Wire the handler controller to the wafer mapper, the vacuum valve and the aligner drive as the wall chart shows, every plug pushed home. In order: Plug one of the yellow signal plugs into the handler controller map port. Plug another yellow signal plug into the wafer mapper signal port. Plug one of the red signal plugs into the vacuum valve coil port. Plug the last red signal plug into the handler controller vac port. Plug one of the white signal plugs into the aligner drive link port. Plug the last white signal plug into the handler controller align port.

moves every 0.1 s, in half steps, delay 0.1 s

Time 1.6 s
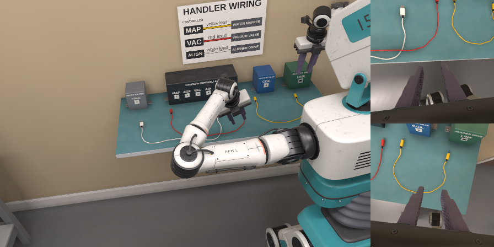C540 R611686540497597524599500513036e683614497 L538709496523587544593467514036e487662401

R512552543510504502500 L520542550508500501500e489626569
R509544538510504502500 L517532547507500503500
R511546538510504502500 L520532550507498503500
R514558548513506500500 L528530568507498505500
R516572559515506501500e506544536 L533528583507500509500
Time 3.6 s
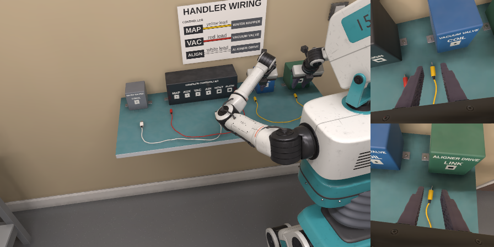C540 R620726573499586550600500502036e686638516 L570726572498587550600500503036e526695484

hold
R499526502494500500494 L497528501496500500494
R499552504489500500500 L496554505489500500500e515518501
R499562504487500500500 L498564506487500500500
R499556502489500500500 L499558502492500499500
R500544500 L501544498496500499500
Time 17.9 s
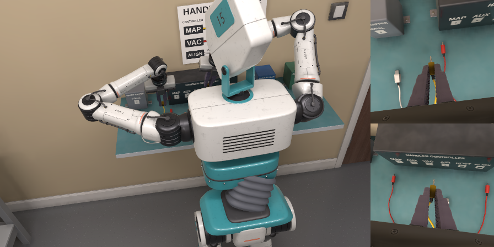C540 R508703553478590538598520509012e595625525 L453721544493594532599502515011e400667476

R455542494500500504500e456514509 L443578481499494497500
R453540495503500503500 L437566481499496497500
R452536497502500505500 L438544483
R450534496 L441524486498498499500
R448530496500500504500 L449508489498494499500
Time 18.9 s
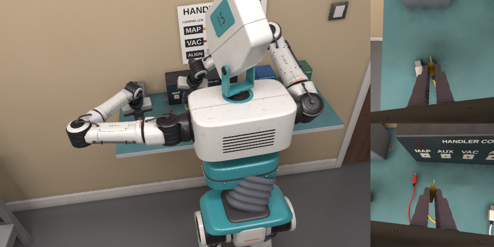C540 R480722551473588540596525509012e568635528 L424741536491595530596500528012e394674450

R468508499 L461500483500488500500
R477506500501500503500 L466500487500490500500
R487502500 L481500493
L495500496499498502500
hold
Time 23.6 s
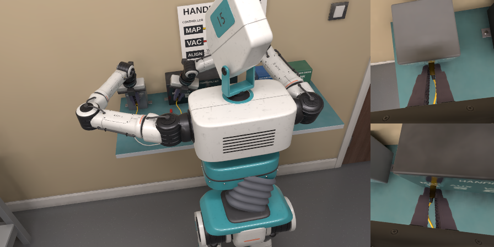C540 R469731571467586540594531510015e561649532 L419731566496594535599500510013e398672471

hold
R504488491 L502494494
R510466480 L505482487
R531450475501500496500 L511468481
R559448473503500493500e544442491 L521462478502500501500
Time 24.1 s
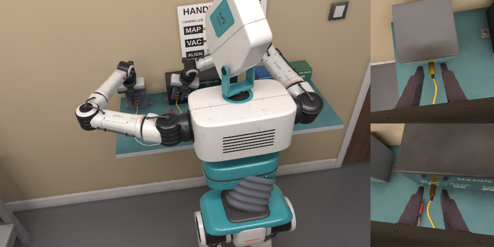C540 R470728570467585540594531510036e563646532 L419729565496594535599500510036e398671470

R582462482502502490500e559444492 L534466478504500500500
R595480491502502488500e565458497 L547470483504500500500
R603496498502500488500e569468498 L556480487504500500500
R606502501502500488500 L562490493506502500500
R606502501502502488500 L565496497506502500500
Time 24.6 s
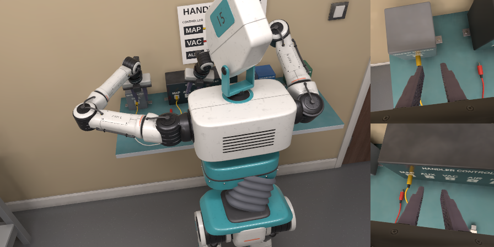C540 R493719565475587543597523511036e579633530 L429720560496592539599500511036e397669468

R606502503503502486500 L565500497506500500500
R606502503503502486500e568480485 L565504499506500500500
R604502501502500488500e567480480 L563508498506500500500e511494528
R604504501502500488500e569486481 L561512497506500500500
R604508503503502486500e566494482 L554514499506500500500
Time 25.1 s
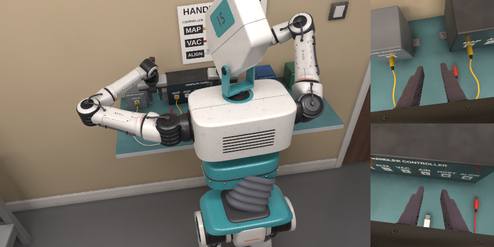C540 R522719566484587547599512511036e600628527 L447721559495589545599500510036e399669475

R596516502502502488500e558500483 L546518498504500500500
R585524502504502489500e553510490 L539518500504502500500
R568526500504502491500e549526501 L532516499
R551526500500500494500e539530504 L524514498502500501500
R532518501500500496500e523516502 L515510499
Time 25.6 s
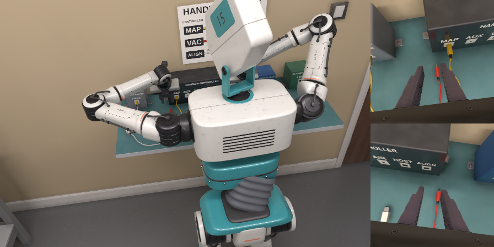C540 R546724566493586550599502510036e617630524 L460725559495587549600500510036e402669481

hold
hold
hold
hold
R499524504496500500494e497520514 L499526502494500500494
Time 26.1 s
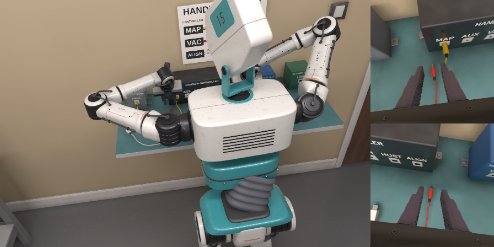C540 R550726566495587549599500510036e620632524 L461726559495587550599500510036e403670483

R497550507490500498500e500548530 L499552502490500498500
R497562507488502498500 L499560502490500498500
R499558502490502498500 L499556502492500499500
R501544498 L501544498494500500500
R500530500 L501530498
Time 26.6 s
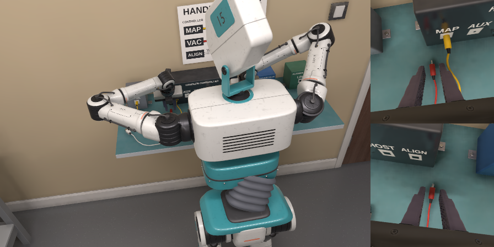C540 R550737567496590543600500509030e618641530 L461737559495590544599500510030e404673485

R498514499 L500514500
R498504499
R500502500
R500502500499500502471 L500502500500500500470
hold
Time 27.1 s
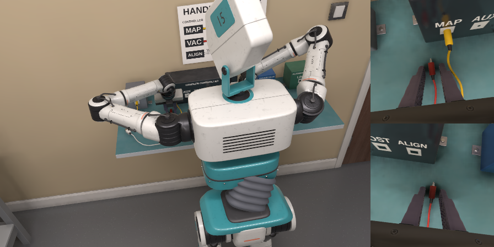C540 R550742567496590543600500509030e617644532 L461742559496591542599500510030e404675486

hold
hold
hold
hold
hold
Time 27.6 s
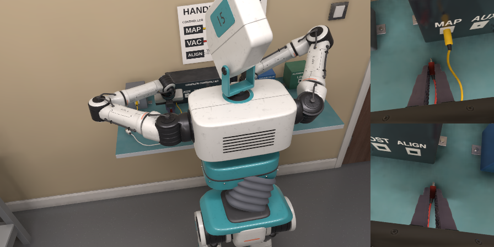C540 R550742567496590542600501509012e618644531 L462742559496591542599500510012e404675486

hold
R503476497 L501478496
R507448494 L507450494
R515424493e528460466 L514424490
R526416493501500498500 L525416490
R547424494 L546426492
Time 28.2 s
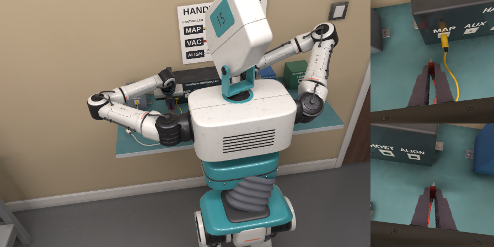C540 R552732566495590542600501509011e622639527 L463732558496591542599500510011e404671486

R569442498 L566442495500500500500e534462547
R584472504500500500500 L582472503
R592502511e588552454 L590500510
R590528517e582576463 L586528515
R580544521501500498500e565576469 L578542521503500499500
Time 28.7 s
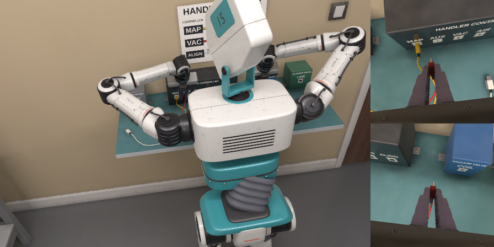C540 R571720566495590543600501510011e643641513 L482720557495591542599500510011e416664500

R562548530503500499500e541554477 L562544530
R544542538e521538489 L542540535
R526526540e505528504 L522526538
R510512536 L510514536
R502502522 L502504522
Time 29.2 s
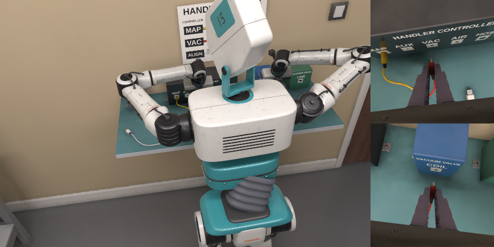C540 R586731575495590543600501510011e653656508 L497731566495590543599500511011e429668512

R499500508
hold
hold
hold
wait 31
R497500507 L502500507
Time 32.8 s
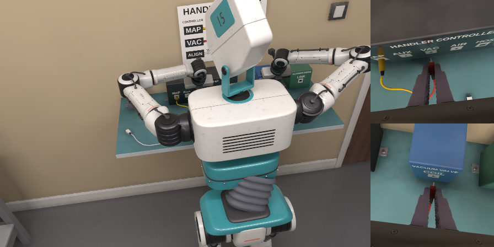C540 R586731578495590543600500510011e652656510 L497731568496590543599500510011e429668512

R494500515 L503500516
R494500517 L502500518
R496500516500498500500 L501500515
R499498515 L498498516502500501500
R499498519503500499500 L497498518
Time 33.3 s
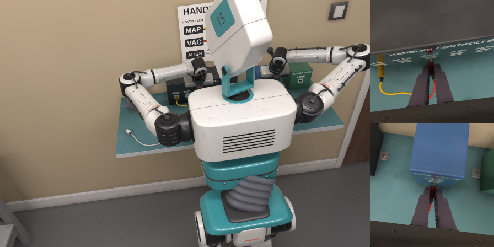C540 R585731581495590543599500510011e650656512 L497731572496590543599500510011e431669513

R499496525504500500500 L495498524504500500500
R498496529506500500500 L494496528506500500500
R498496529 L493496529506498500500
hold
R500498511504500501500 L498498510504500500500
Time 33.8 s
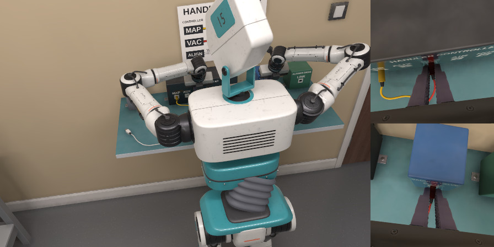C540 R585731583496590543599499510012e649655514 L497731574496590543599500510011e432669514

R500500500502500501500 L500500500502500501500
R500502496500500500500 L502502494500500500500
R500502494 L501502492
R499500502502500501500 L499500502500500500500
R498500510 L496498509502500501500
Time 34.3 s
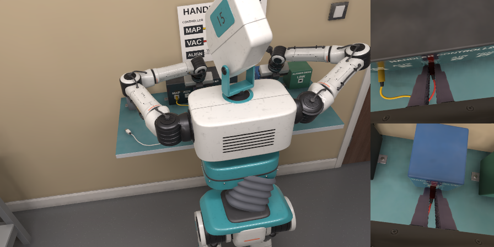C540 R585731583496590543599500510012e649656513 L497731574496590543599500510011e431669514

R499500508 L497500507
R499500504 L499500502500500500500
R499500502
hold
hold
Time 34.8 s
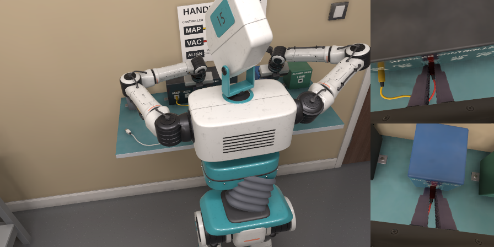C540 R585731583496590543599500510012e649656513 L497731574496590543600500510011e431669514

R499500502500500500525 L499500502500500500525
hold
hold
hold
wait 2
R500490494 L499488491
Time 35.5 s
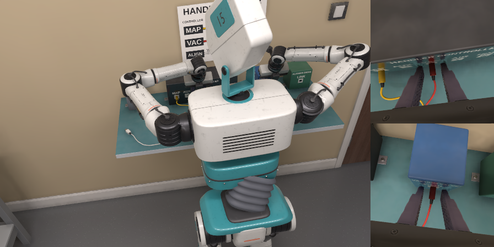C540 R585731584496590543599500510037e649656513 L497731574496590543600500510036e431669514

R498472482 L495464474
R486456469e505480487 L477450459502494501500
R469452456502500501500e496472492 L451450449502486501500
R449460453504500501500 L429464445502482501500
R433474456 L413482446504482501500
